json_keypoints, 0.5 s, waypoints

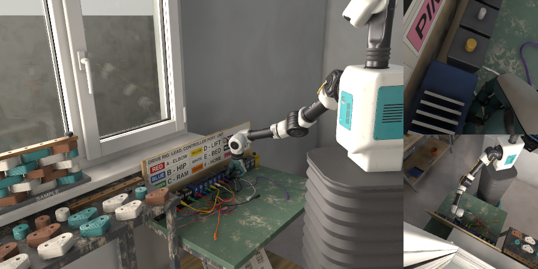R 391 -588 31, 52 16 -84, -68 -52 -52, 4, tips 17 33 107, 18 59 108, 6 45 62, -10 44 55, -22 42 51. Base. Camera 505 980 783, 1 -95 -30, -100 0 -4
{"arm": {"points": [328.4, -608.0, 131.9, 399.3, -581.9, 37.8, 382.9, -594.5, 25.1], "thumb": [16.7, 32.6, 106.8], "index": [18.4, 58.7, 108.3], "middle": [6.4, 45.1, 62.1], "ring": [-9.8, 43.8, 55.4], "little": [-21.8, 42.2, 50.5]}, "base": [0.0, 0.0, 0.000]}

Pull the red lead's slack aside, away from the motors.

{"arm": {"points": [328.4, -608.1, 131.3, 401.9, -580.0, 39.4, 380.1, -596.7, 22.5], "thumb": [16.7, 28.1, 106.2], "index": [17.4, 66.1, 107.8], "middle": [6.4, 44.2, 72.7], "ring": [-9.7, 39.1, 62.8], "little": [-21.6, 38.9, 59.2]}, "base": [0.3, -0.2, 0.000]}
